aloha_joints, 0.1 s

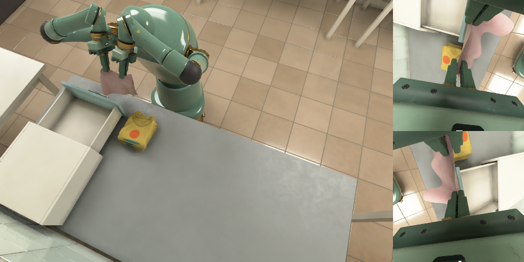R joints 148 28 -61 116 -124 135 131, 452 -75 268, 52 16 -84, 85 1 53, 2. L joints 155 17 -69 108 151 -129 51, 456 12 270, 52 -11 -85, -85 0 -53, 9. Torso joints 77. Base. Camera 881 551 1060, -35 -17 -92, -38 92 -2
[2.702, 0.295, -1.208, 1.877, 2.640, -2.252, 0.887, 0.08, 2.590, 0.490, -1.063, 2.032, -2.173, 2.356, 2.291, 0.02, 0.077, 0.000, 0.000, 0.000]

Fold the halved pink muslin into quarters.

[2.704, 0.299, -1.210, 1.879, 2.643, -2.253, 0.889, 0.04, 2.594, 0.488, -1.066, 2.030, -2.172, 2.359, 2.289, 0.00, 0.077, -0.002, -0.040, 0.000]
